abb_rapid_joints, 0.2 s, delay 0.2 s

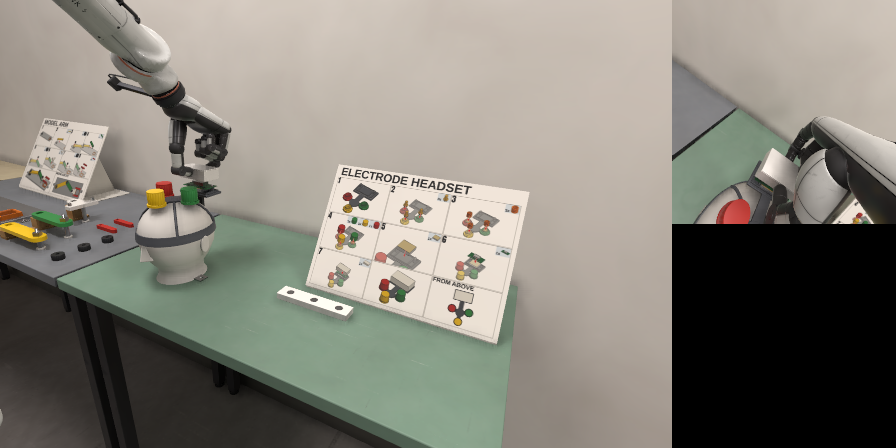R joints -15 23 99 -30 29 26, 717 162 988, -1 -1 -100, 100 0 -1, 24, tips 24 35 154, 24 96 156, 9 64 89, -15 60 79, -31 60 72. Torso joints 531. Base. Camera 81 -528 1210, 84 42 -36, 46 -89 4
MoveAbsJ [-15.1,22.7,98.9,-30.3,28.5,26.2], vmax, fine, tool0;
g_MoveTo 23.8;
Set_thumb [23.8,34.9,154.4];
Set_index [24.0,96.2,155.9];
Set_middle [9.5,63.8,89.2];
Set_ring [-14.5,60.3,79.4];
Set_little [-31.0,59.8,72.0];
Set_torso [530.5];
Set_base [0.0,0.0,0.0];

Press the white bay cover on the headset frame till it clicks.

MoveAbsJ [-15.0,22.5,99.7,-30.7,27.2,27.2], vmax, fine, tool0;
g_MoveTo 8.5;
Set_thumb [24.9,46.9,150.4];
Set_index [25.9,84.4,152.0];
Set_middle [9.5,63.9,89.1];
Set_ring [-14.8,60.7,79.0];
Set_little [-30.4,59.7,72.0];
Set_base [0.1,0.2,0.0];
